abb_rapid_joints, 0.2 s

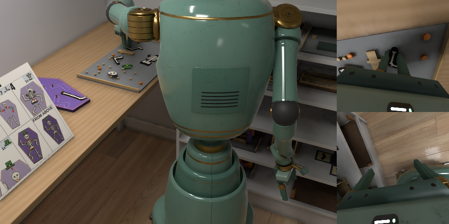R joints -42 -6 14 84 152 33 118, -29 -339 468, 0 -29 -96, -84 52 -16, 110. L joints 90 27 -94 35 119 -91 76, 655 348 802, 0 0 -100, 65 -76 0, 23. Torso joints 260. Base. Camera -1196 189 1648, 83 -2 -56, -3 -100 0
T_ROB_R: MoveAbsJ [-41.6,-6.0,14.1,83.6,152.4,33.1,118.0], vmax, fine, tool0;
T_ROB_R: g_MoveTo 110.0;
T_ROB_L: MoveAbsJ [89.5,26.9,-94.1,34.6,118.8,-90.9,75.6], vmax, fine, tool0;
T_ROB_L: g_MoveTo 22.9;
Set_torso [259.6];
Set_base [0.0,0.0,0.0];

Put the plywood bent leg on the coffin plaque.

T_ROB_L: MoveAbsJ [89.4,26.7,-94.0,34.1,118.8,-90.9,75.3], vmax, fine, tool0;
T_ROB_L: g_MoveTo 0.0;
